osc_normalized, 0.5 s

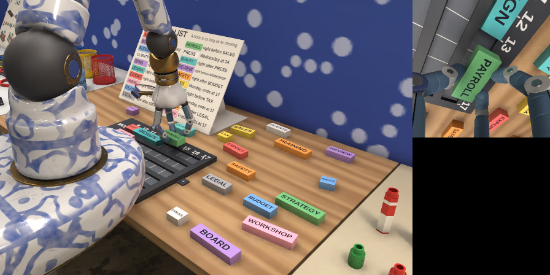R 436 124 63, 12 0 -99, 99 0 12, 32, tips 0 -30 147, 18 12 147, -18 11 147. Base. Camera -199 -583 514, 66 61 -44, 68 -73 1

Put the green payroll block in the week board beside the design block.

[-0.016, 0.024, -0.121, 0.000, 0.000, 0.000, 0.75, 0.000, 0.000, 0.000, 0.000, 0.000, 0.000, 0.000, 0.000, 0.000, 0.000, 0.000, 0.000]
